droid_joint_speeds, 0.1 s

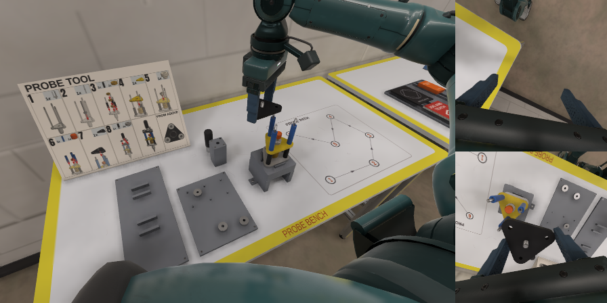R joints 102 59 -90 105 99 -98 14, 441 -283 1076, 0 0 -100, -55 84 0, 76. L joints 92 96 -98 136 -94 86 -123, 278 361 967, 0 -1 -100, -29 96 -1, 110. Torso joints 424. Base. Head -26 46. Camera 102 -35 1354, 63 -30 -72, -43 -90 0

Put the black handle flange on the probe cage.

[0.05, 0.43, -0.13, 0.09, -0.06, 0.04, -0.36, 0.39, -0.03, -0.01, -0.03, -0.01, -0.04, -0.04, 0.00, 0.00, 0.014, 0.000, 0.000, 0.00, 0.00, 0.00]
